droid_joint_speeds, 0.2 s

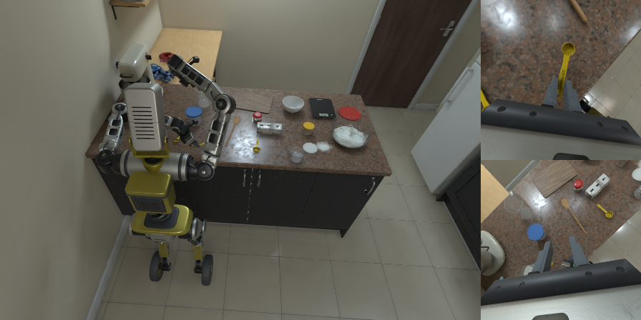R joints 146 17 -104 77 -73 105 -97, 460 -123 413, 46 -29 -84, -53 -85 0, 33. L joints 100 10 -101 106 78 -57 -138, 390 -108 61, 23 -39 -89, -86 -52 0, 13. Torso joints 403. Base. Camera -740 -401 1213, 67 2 -74, 7 -100 3

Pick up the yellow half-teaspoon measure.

[0.00, -0.01, 0.00, -0.02, 0.00, 0.01, -0.01, 0.70, 0.51, 0.30, 0.25, 0.28, 0.43, -0.32, 0.34, 1.00, -0.003, 0.000, 0.000, 0.00]
